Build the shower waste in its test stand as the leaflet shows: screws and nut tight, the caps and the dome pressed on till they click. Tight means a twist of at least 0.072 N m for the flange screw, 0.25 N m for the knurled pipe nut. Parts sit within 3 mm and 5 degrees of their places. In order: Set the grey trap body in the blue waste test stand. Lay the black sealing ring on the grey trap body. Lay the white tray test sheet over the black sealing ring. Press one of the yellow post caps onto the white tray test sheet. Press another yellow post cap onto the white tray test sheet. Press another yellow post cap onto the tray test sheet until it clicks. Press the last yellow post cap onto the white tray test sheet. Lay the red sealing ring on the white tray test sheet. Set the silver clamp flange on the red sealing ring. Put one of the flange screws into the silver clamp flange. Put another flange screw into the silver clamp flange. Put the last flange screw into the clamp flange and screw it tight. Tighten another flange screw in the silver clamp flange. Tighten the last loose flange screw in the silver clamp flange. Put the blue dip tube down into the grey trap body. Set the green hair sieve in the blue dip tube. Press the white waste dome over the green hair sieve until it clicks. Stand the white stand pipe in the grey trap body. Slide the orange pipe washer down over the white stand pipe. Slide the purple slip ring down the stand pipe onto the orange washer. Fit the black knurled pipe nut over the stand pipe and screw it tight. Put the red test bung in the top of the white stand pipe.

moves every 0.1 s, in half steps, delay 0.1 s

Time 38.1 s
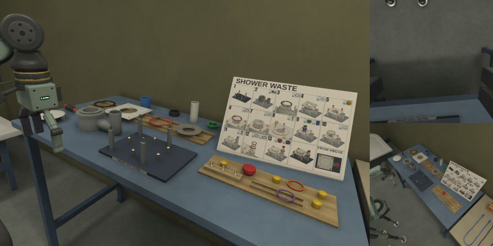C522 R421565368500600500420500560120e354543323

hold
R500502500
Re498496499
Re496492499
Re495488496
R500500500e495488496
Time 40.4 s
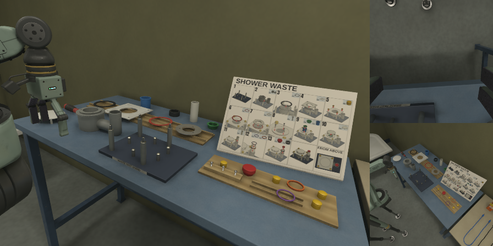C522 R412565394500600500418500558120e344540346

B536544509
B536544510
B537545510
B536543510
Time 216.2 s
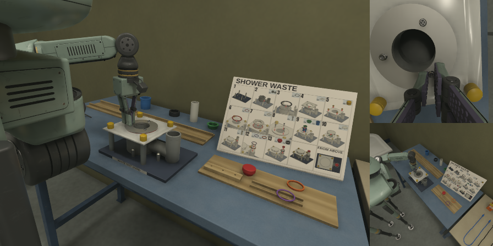C522 R459570427500600500419500441007e375527399

R508500503500624500500e506502508
R508500501500626500500e505496504
R507500498500624500500e504500506
R507500498500626500500e504502506
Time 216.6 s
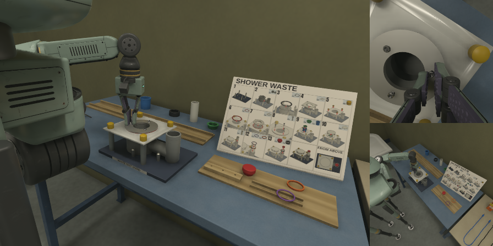C522 R460570427500600500401500514007e376527400

R506500496500614500500e504516512
R503500497500576500500
R503500499500530500514
R500500500500506500512
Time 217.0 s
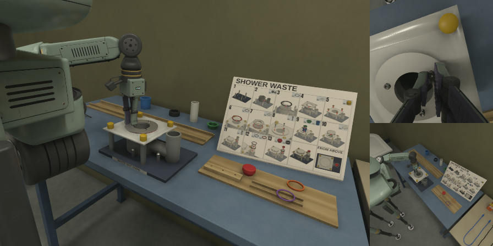C522 R461570426500600500439500579007e376529402

hold
R500500500
hold
hold
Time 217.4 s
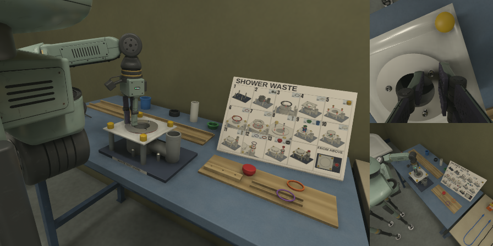C522 R461570426500600500441500581020e377530402

R499500502500452500500
R496498505500406500500
R494498504500384500500e495440465
R493500502500386500500
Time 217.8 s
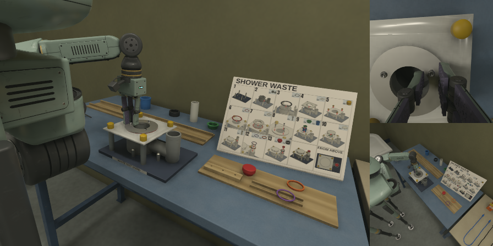C522 R460570427500600500409500540020e376523398

R493500502500384500500e495470477
R492500499500384500500e494490487
R494500500501384498500e494500492
R492500497500384500500e494502494
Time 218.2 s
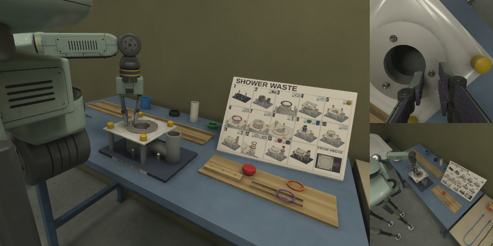C522 R459570427500600500405500470020e375518395

R495500496500384500500e494496492
R496500494500386500500e496500494
R496500492500384500500e496508499
R498500493500384500500e497500495
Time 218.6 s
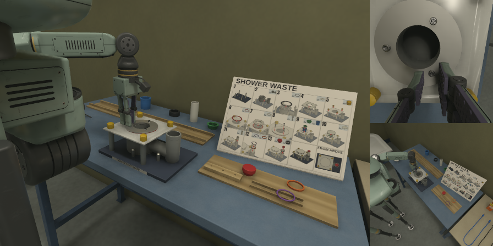C522 R458570426500600500458500409020e374518394

R500500494500386500500e499498497
R500500494500386500500e499506502
R502500494500386500500e500500500
R504500495500384500500e502498501
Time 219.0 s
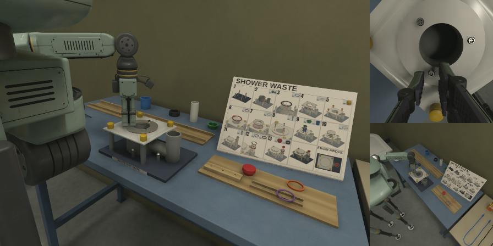C522 R458570425500600500547500412020e374519393

R506500496500384500500e503502505
R506500496500384500500e504496501
R507500498500384500500e503496503
R507500498500386500500e504502508
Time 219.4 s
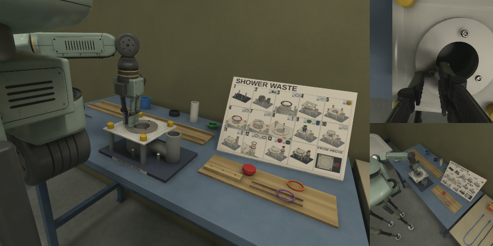C522 R459570424500600500594500466020e374518393

R506500500500386500500e505496504
R506500500500384500500e505498504
R506500502500384500500e504504508
R507500504500384500500e503506509
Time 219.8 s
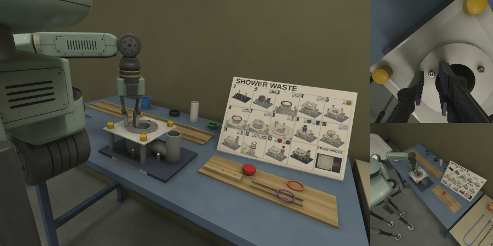C522 R460570424500600500584500555020e375518395

R504500506500382500500e504502508
R504500506500392500500
R503500505500430500500e503478491
hold
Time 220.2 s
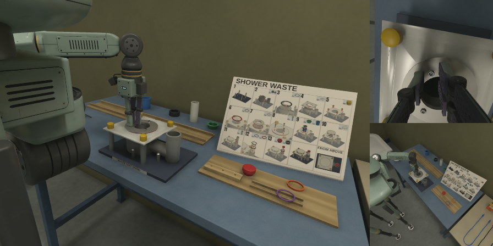C522 R461570425500600500531500595020e376517395

hold
R500500500500500500500
hold
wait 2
R498502499500500500480
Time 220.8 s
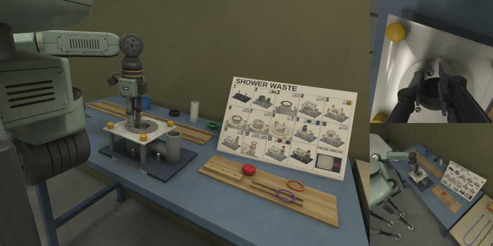C522 R461570425500600500525500597020e377515395

hold
hold
R500500500
hold
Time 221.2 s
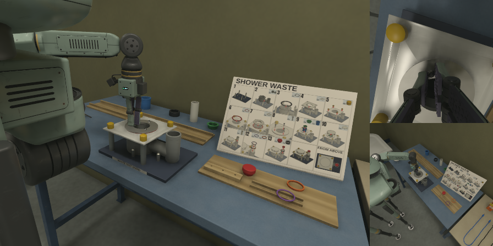C522 R461570425500600500525500597008e377515394

hold
hold
hold
hold
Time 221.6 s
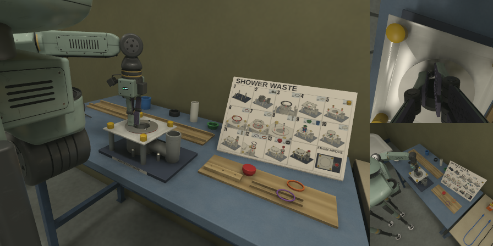C522 R461570425500600500525500597007e377515394

hold
R500500500500508500500
R499500497500550500500
R497500495500596500500
R496500492500620500500e494568532
